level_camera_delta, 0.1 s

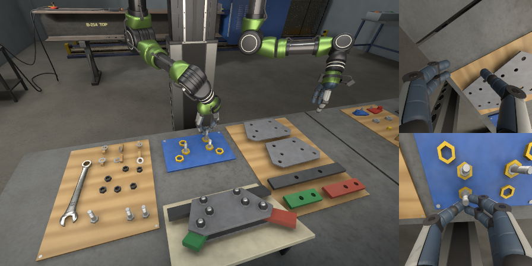R 47 480 609, -3 100 0, -94 -3 -33, 0, tips 0 -8 145, 12 12 146, -12 4 145. L 532 406 713, 0 100 0, -32 0 -95, 55, tips 0 37 146, 12 -36 146, -12 -36 146. Base. Camera 537, 2 63 77, 100 -4 0

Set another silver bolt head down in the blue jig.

R501502501500502500500t500503499i500494497m500500500 L500500500500500500499t500500500i500500500m500500500
